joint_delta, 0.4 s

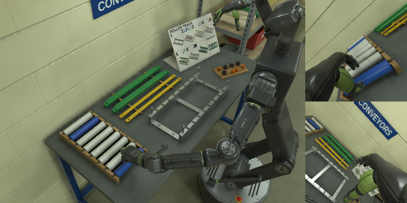R joints 136 18 -67 104 -75 112 -88, 296 -11 522, 0 0 -100, 100 0 0, 96, tips 15 -12 123, 21 106 124, 4 106 125, -13 107 122, -28 104 102. L joints 8 69 -7 57 124 -42 -67, 484 622 76, 35 -7 -93, -92 18 -36, 43, tips 15 -18 124, 24 -75 125, 6 -75 125, -10 -40 66, -21 -39 60. Torso joints 473. Base. Camera 46 1200 1156, 34 -63 -70, -88 -48 0

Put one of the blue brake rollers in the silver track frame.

L530453489459479502467501t500500501i500499500m501500500r499500500l500500501
